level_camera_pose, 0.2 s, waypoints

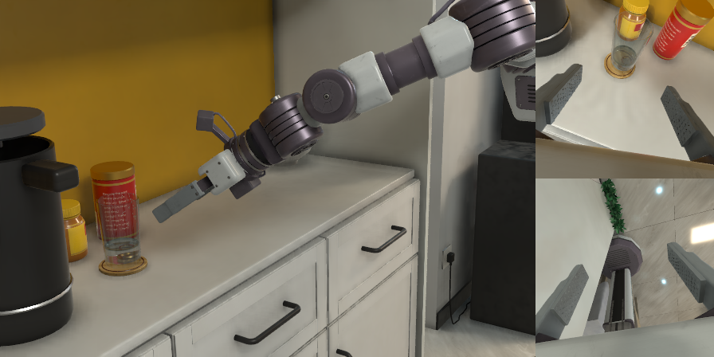R 287 238 1897, 0 100 0, 57 0 82, 104. L -144 359 1079, -75 58 32, 40 0 92, 104. Camera 484, -1 29 96, 100 3 0
R572560724500600500557500582104 L464590520425558532540500592104

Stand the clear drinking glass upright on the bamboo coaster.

L464590520426558533540500592104
